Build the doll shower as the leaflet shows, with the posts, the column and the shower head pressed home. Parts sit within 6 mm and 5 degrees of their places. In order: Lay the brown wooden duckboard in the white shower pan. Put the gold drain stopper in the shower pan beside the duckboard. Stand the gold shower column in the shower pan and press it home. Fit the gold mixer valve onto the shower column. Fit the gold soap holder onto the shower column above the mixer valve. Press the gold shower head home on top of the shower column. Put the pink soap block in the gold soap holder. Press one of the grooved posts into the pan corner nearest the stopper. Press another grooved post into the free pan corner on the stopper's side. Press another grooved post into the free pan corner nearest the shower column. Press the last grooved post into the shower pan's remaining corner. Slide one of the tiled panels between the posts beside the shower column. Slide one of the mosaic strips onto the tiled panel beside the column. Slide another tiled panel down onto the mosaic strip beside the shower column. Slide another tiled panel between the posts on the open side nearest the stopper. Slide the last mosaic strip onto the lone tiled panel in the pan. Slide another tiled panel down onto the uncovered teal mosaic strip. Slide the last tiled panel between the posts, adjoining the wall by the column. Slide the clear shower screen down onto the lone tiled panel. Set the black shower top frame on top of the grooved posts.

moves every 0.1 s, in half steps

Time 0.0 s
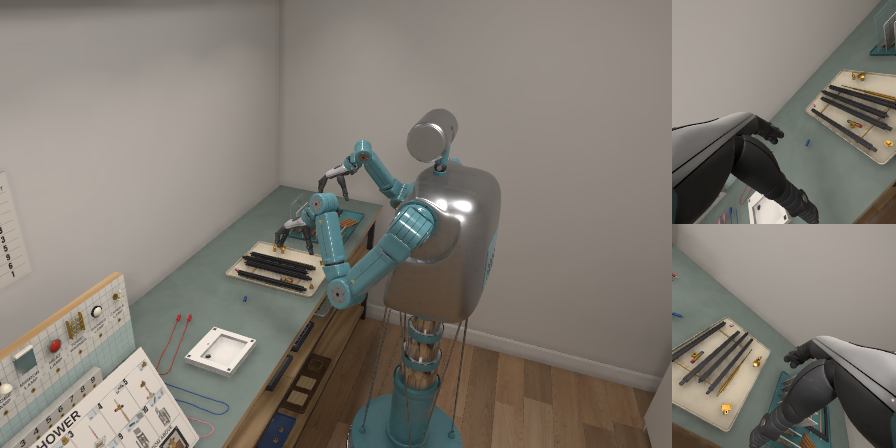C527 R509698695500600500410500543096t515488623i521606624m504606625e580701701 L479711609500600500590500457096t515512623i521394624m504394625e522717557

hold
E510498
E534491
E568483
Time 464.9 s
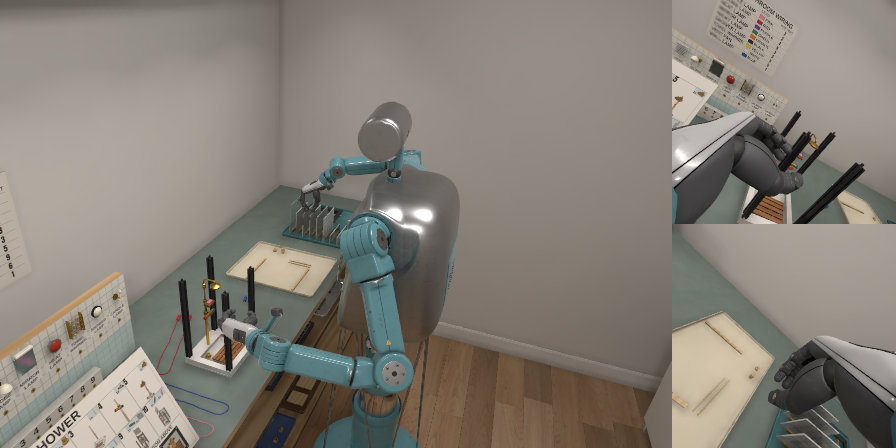C527 R486722708500600499405500533014t515533624i521562625m504561625e580660694 L449713518496526597600500505031t515477625i521430625m504430625e547710469

B503490500
L500500500 B502490500
B502490500
B503490500
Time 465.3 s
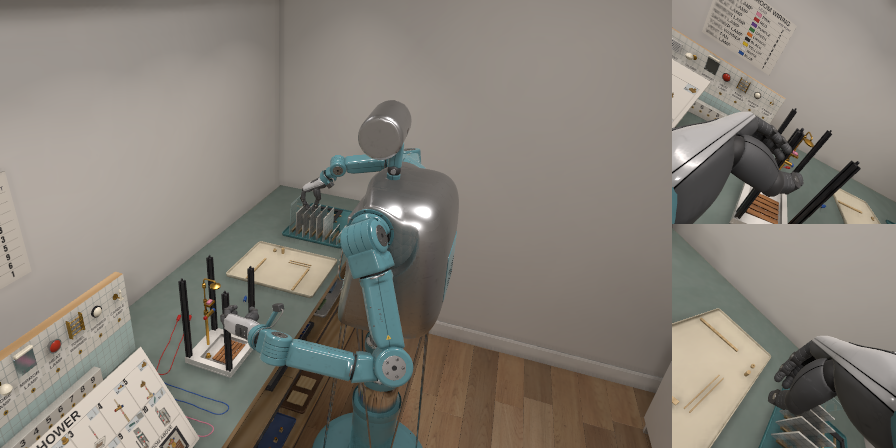C527 R486722714500600499405500533014t515533624i521562625m504561625e580660699 L449713523496526597600500505031t515477625i521430625m504430625e547710474

B503490500
B502491501
B502491501
B502491500
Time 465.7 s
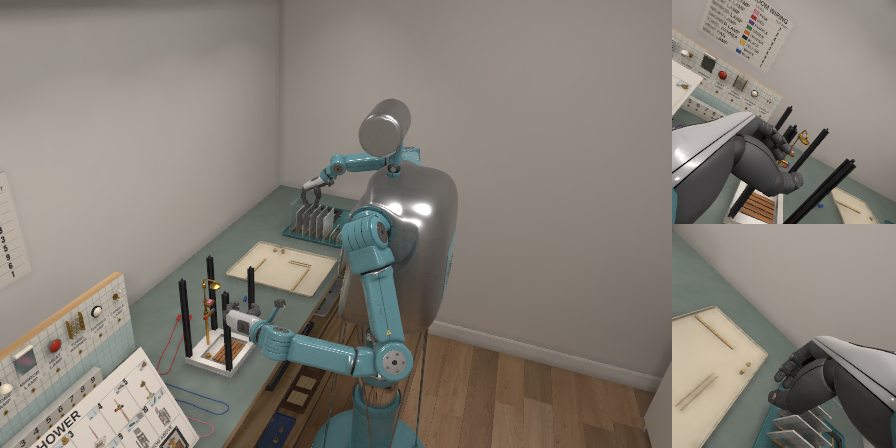C527 R486722718500600499405500532014t515533624i521562625m504561625e580660703 L450713527495526597600500505031t515477625i521430625m504430625e548710478

B502492499
B502493500
B502493500
B501494500
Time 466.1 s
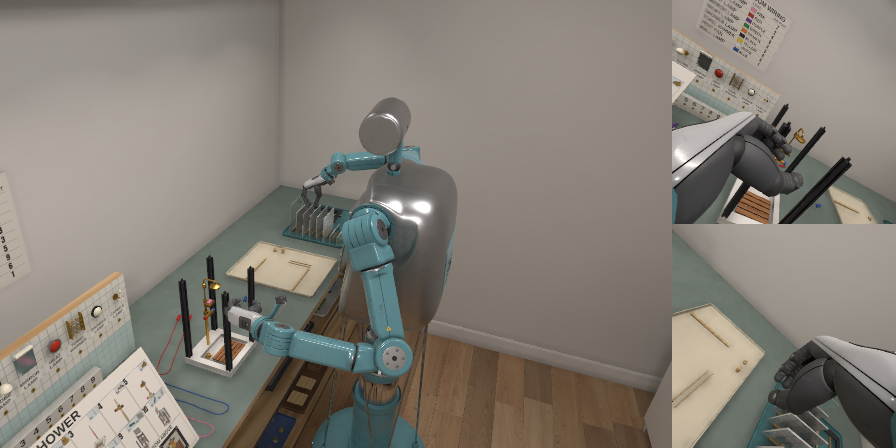C527 R487722721500600499405500532014t515533624i521562625m504561625e581660707 L450713530495526597600500505031t515477625i521430625m504430625e548710482

B501495500
B501495500
B501496500
hold
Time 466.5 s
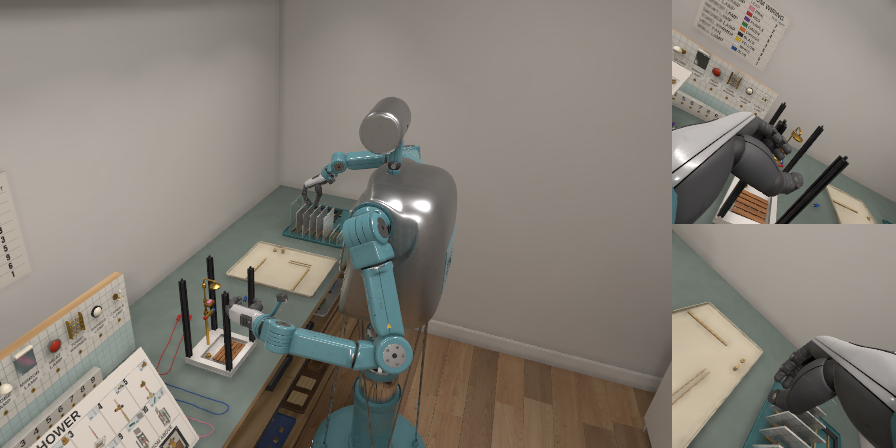C527 R487722724500600499405500532014t515533624i521562625m504561625e581660709 L450713533495526597600500505031t515477625i521430625m504430625e548710484

B501499500
hold
hold
B500499500
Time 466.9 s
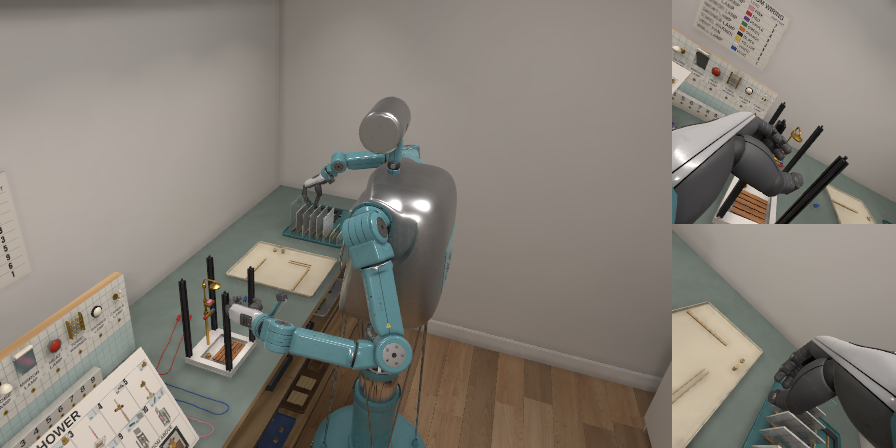C527 R487722724500600499405500532014t515533624i521562625m504561625e581660709 L450713533495526597600500505031t515477625i521430625m504430625e548710484

hold
B500499500
B500498500
hold
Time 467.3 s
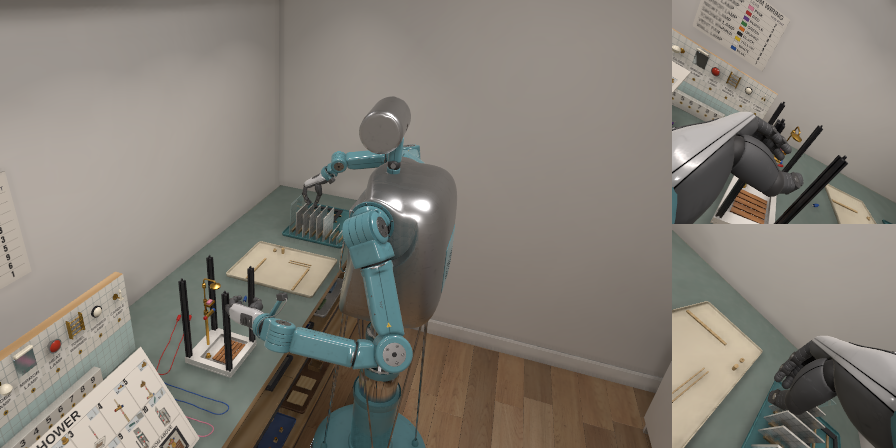C527 R487722725500600500405500532014t515533624i521562625m504561625e581660710 L450713533495526597600500505031t515477625i521430625m504430625e548710485

B501498500
B501497500
B501497500
B501497500
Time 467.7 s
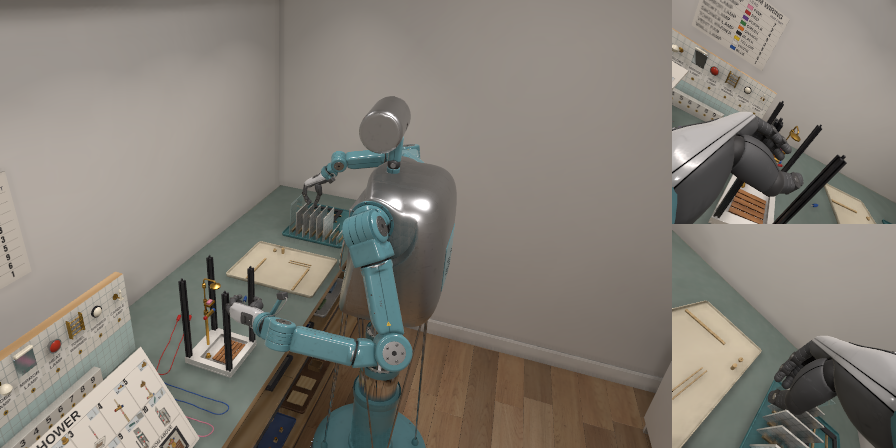C527 R487722726500600499405500532014t515533624i521562625m504561625e581660711 L450713535495526597600500505031t515477625i521430625m504430625e548710486

B501497500
B501496500
B501496500
B501496500
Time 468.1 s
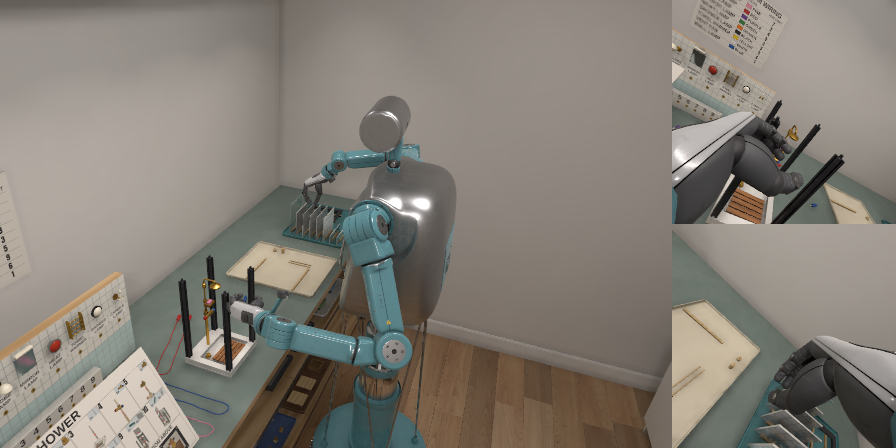C527 R487722727500600500405500532014t515533624i521562625m504561625e581660713 L450713536495526597600500505031t515477625i521430625m504430625e548710488

B501496500
B501496500
B501495500
B501495500
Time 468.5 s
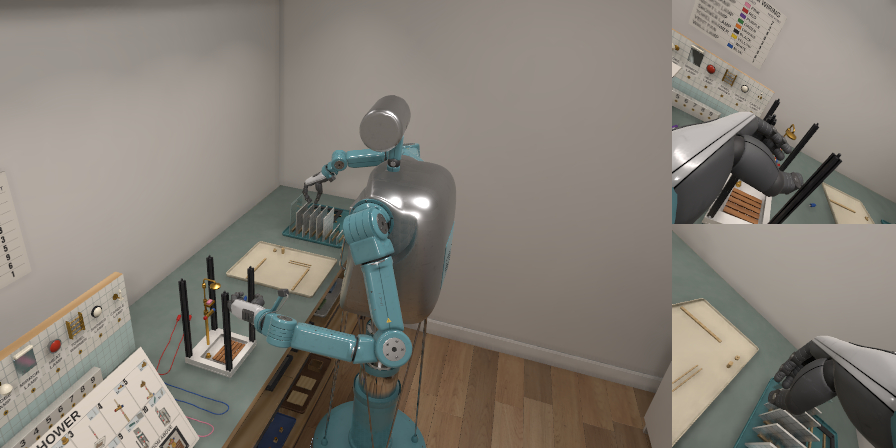C527 R487722729500600499405500532014t515533624i521562625m504561625e581660715 L451713538495526597600500505031t515477625i521430625m504430625e549710490

B501495500
B501495500
B501495500
B501495500
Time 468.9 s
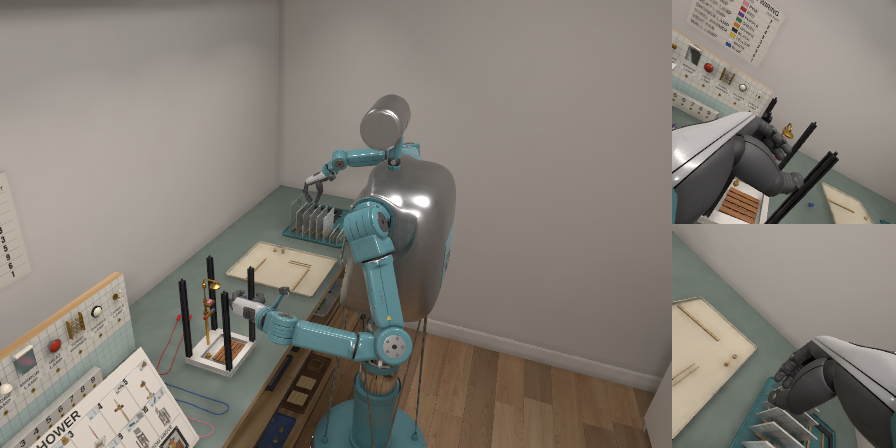C527 R488722732500600499405500532014t515533624i521562625m504561625e582660717 L451713541495526597600500505031t515477625i521430625m504430625e549710492

B501495500
B502495500
B502495500
B501495500
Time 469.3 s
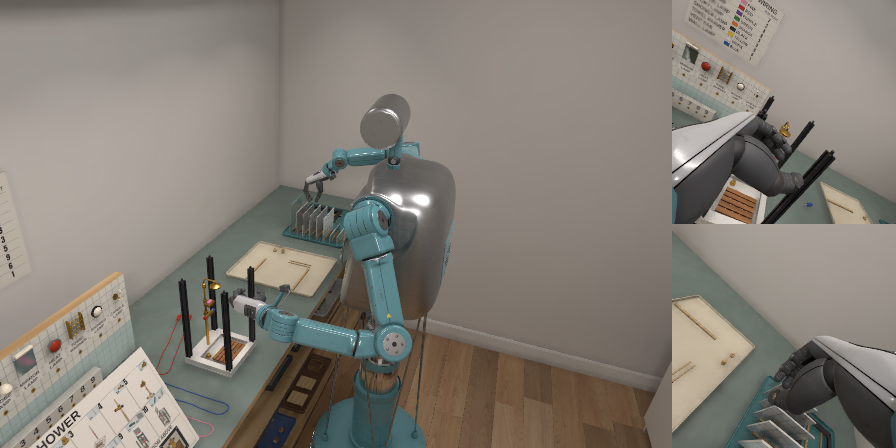C527 R488722734500600499405500532014t515533624i521562625m504561625e582660719 L451713543495526597600500505031t515477625i521430625m504430625e549710494

B501495500
B501495500
B501495500
B501495500
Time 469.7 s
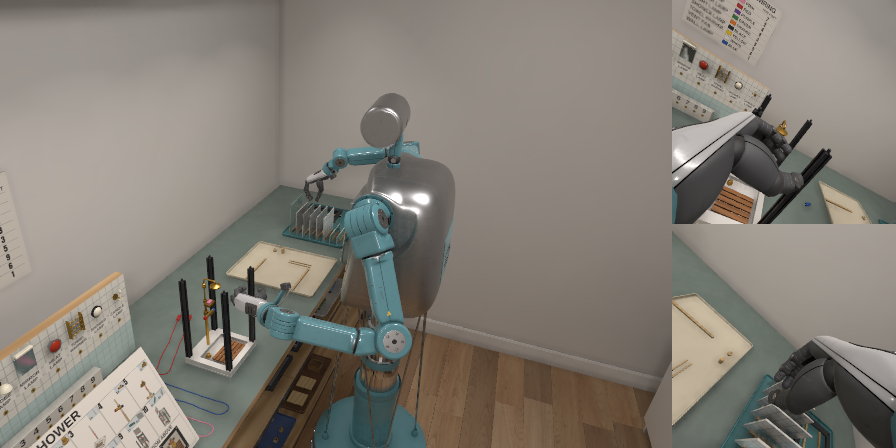C527 R488722736500600499405500532014t515533624i521562625m504561625e582660721 L451713545495526597600500505031t515477625i521430625m504430625e549710497

B501496500
B501496500
B501496500
B501496500
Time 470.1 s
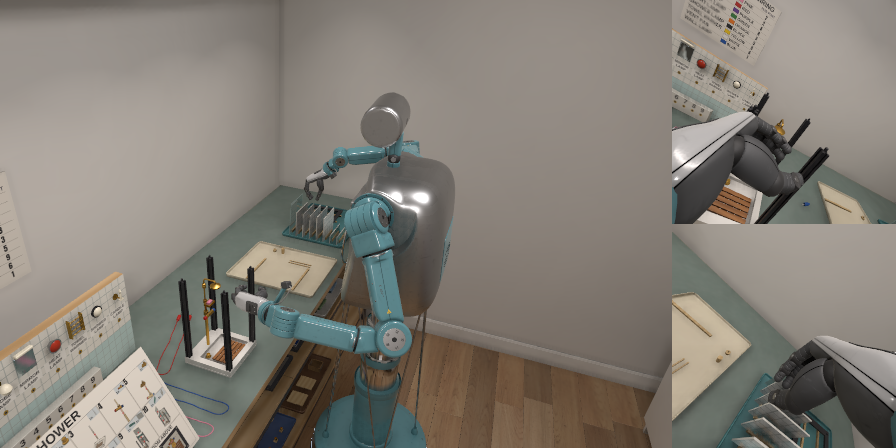C527 R488722738500600499405500532014t515533624i521562625m504561625e582660723 L452713547495526597600500505031t515477625i521430625m504430625e550710499

B501496500
B501496500
B501497500
B501498500
